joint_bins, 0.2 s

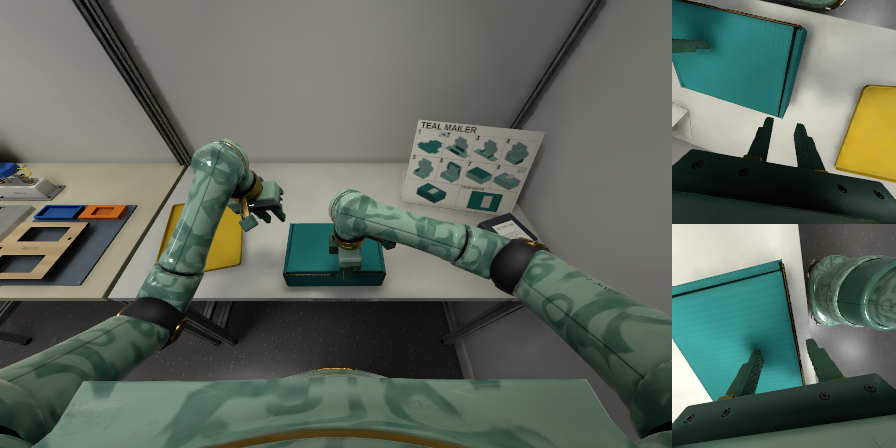R joints 53 16 -74 97 92 -117 21, 387 -28 961, 1 2 -100, -100 -3 -1, 60. L joints 32 13 -20 104 85 -140 84, 480 156 1038, 21 -21 -96, 3 98 -20, 30. Torso joints 463. Base. Head 0 52. Camera 106 0 1493, 61 0 -79, 0 -100 0

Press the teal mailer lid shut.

129 124 128 115 139 126 123 140 128 128 128 128 128 128 128 69 128 128 128 128 128 128
